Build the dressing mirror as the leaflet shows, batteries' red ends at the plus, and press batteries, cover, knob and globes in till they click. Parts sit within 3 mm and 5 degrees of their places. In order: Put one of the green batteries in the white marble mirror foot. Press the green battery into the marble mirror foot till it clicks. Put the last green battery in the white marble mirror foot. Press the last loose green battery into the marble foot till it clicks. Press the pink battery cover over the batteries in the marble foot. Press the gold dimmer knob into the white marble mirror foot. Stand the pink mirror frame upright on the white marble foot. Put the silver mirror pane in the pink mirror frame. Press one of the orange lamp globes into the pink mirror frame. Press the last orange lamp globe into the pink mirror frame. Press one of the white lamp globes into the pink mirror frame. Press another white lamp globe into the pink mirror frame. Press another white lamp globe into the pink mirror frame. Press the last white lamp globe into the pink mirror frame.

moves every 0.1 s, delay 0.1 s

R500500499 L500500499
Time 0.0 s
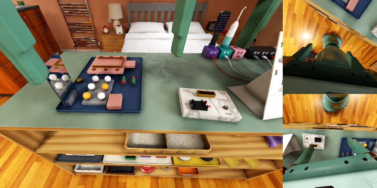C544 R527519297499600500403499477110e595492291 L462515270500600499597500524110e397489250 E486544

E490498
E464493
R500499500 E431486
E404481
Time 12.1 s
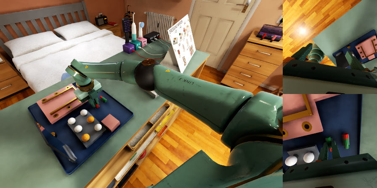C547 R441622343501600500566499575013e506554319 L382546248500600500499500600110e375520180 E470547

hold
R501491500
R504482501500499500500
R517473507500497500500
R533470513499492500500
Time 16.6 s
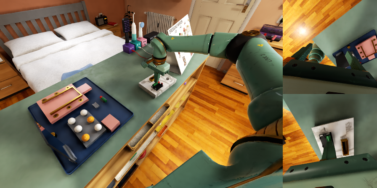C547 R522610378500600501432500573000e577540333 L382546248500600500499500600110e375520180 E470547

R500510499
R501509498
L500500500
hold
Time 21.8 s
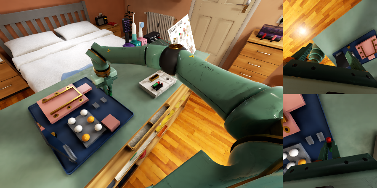C547 R460610356497600503577500563013e530548333 L382547248500600500499500600110e375520180 E470547

R557490512502542509500
R556492513501542510500
R556493514501542510500
R556495515500542511500
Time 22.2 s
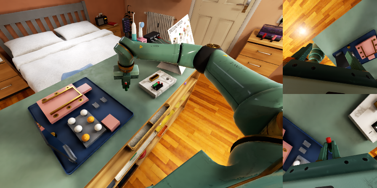C547 R483605360489599511599510511013e558551336 L382546248500600500499500600110e375520180 E470547

R556496514499541512500
R556498514498541513500
R556501513498538513500
R554506511498528510500
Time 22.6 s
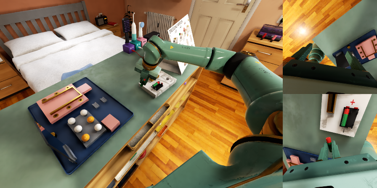C547 R505604366481596519585526454013e583554329 L382546248500600500499500600110e375520180 E470547

R549510510499518507500
R533512507
R517511504
R505508501
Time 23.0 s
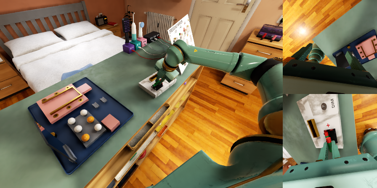C547 R523607370477594524565533431013e599553320 L382546248500600500499500600110e375520180 E470547

R501505500
hold
hold
R500500500
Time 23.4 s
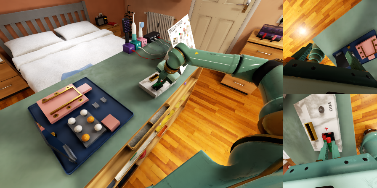C547 R525610371477594524565533431013e600554320 L382546248500600500499500600110e375520180 E470547

R500500500500501500500
hold
R500499499500500500500
hold
R500499500
R500500500
R499505501
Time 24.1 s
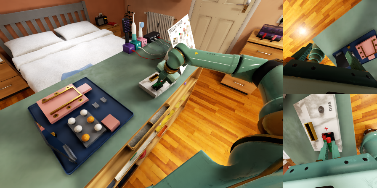C547 R525610371477594524564533431013e599554320 L382546248500600500499500600110e375520180 E470547

R498510501501499501500
R498512501
R499510500500499501514
R500505500500500500505
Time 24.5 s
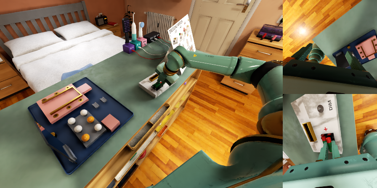C547 R524613371476594524565534432013e599555320 L382546248500600500499500600110e375520180 E470547

R500502500
hold
R500500499
R501497499
R502493498499500499500
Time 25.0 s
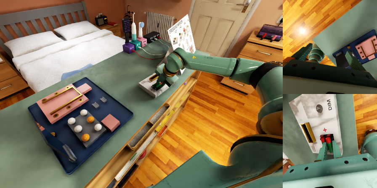C547 R524615371476594525565534432018e599556320 L382546248500600500499500600110e375520180 E470547

R503490497496500497500
R503490497493500493482
R500491501490500490500
R496492504487500487500
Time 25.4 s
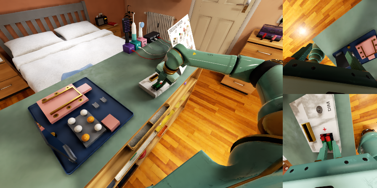C547 R525612371479595521566530431017e597555321 L382546248500600500499500600110e375520180 E470547

R496496503486500487500
R499501500488500488500
R501506499493500493500
R501510500
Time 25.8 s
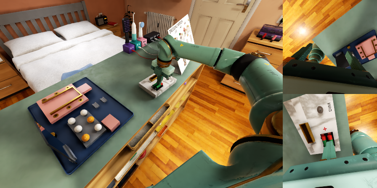C547 R524610372497600502569503428000e585553329 L382547248500600500499500600110e375520180 E470547

R500512500
R500513499
R500510499
hold
